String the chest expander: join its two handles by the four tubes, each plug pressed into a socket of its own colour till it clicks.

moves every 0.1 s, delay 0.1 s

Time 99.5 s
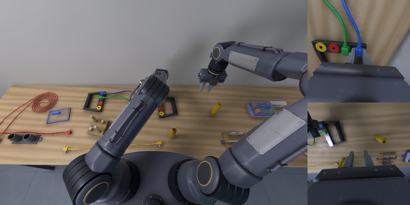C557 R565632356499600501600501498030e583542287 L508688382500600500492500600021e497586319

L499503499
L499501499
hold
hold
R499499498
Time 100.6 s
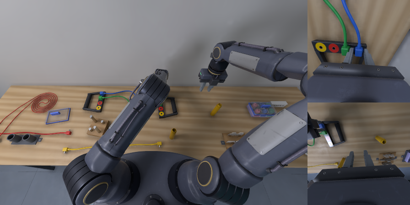C557 R565632355499600500600501498030e583541285 L508688381500600500492500600032e497585317

L499472499
L499457499
L497445498500502500500
L489439495500508500500
L478438491500516500500
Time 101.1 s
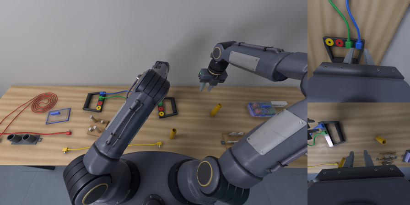C557 R565632355499600500600501498030e583541285 L508671381500600500493500600032e495574313

L464437486500527500500e475453481
L455439482499535500500
L450446479499538500500
L448453479500540500500
L448471479500540501500
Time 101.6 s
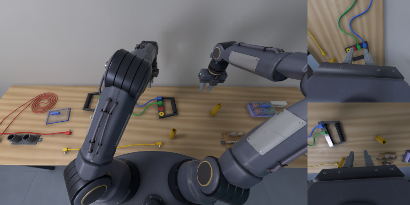C557 R565632355499600500600501498030e583541285 L492642375500600500534500594032e480550302

L448485479499540501500
L449496479499539501500
L448499479499540500500
L450500479500539500500
L453499481500536500500
